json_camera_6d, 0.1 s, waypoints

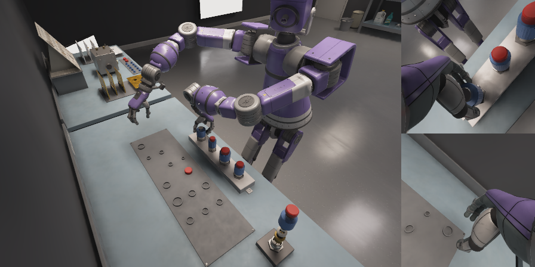R -286 -72 1057, 2 76 65, -72 46 -51, 50, tips 15 14 124, 24 80 126, 7 79 126, -10 40 66. L 5 -13 1110, -31 78 54, -91 -8 -41, 53, tips 15 -12 125, 24 -80 125, 6 -80 125, -10 -43 56. Base. Camera 789, -2 -76 -65
{"right": {"position": [-0.286, -0.072, 1.057], "rotation": [0.689, 0.459, -0.561, -0.725, 0.463, -0.511], "gripper": 0.050, "thumb": [0.015, 0.014, 0.124], "index": [0.024, 0.080, 0.126], "middle": [0.007, 0.079, 0.126], "ring": [-0.010, 0.040, 0.066]}, "left": {"position": [0.005, -0.013, 1.110], "rotation": [0.273, 0.617, -0.738, -0.910, -0.083, -0.406], "gripper": 0.053, "thumb": [0.015, -0.012, 0.125], "index": [0.024, -0.080, 0.125], "middle": [0.006, -0.080, 0.125], "ring": [-0.010, -0.043, 0.056]}, "base": [0.000, 0.000, 0.000]}

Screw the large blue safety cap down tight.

{"right": {"position": [-0.286, -0.072, 1.057], "rotation": [0.689, 0.462, -0.559, -0.725, 0.460, -0.513], "gripper": 0.050, "thumb": [0.015, 0.014, 0.124], "index": [0.024, 0.080, 0.126], "middle": [0.007, 0.080, 0.126], "ring": [-0.010, 0.040, 0.065]}, "left": {"position": [0.004, -0.013, 1.111], "rotation": [0.684, 0.463, -0.564, -0.691, 0.162, -0.704], "gripper": 0.056, "thumb": [0.015, -0.010, 0.125], "index": [0.024, -0.082, 0.125], "middle": [0.006, -0.081, 0.125], "ring": [-0.010, -0.041, 0.060]}, "base": [-0.001, 0.000, 0.000]}
